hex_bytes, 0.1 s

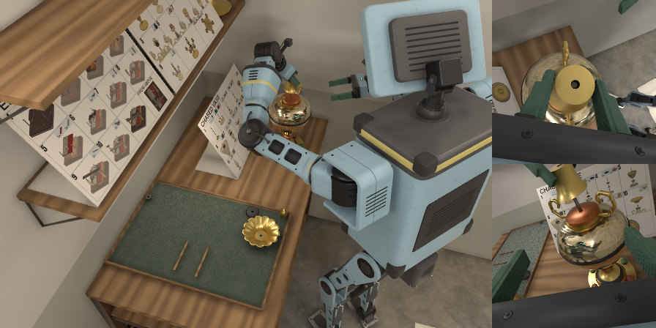R 323 949 1243, -97 25 4, 9 20 98, 110. L 164 910 1259, 48 80 36, 60 0 -80, 43. Base. Camera 1274, -1 74 67, 100 1 0

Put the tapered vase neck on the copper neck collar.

80080080080080080000F7EE800818800800800B2C800800800
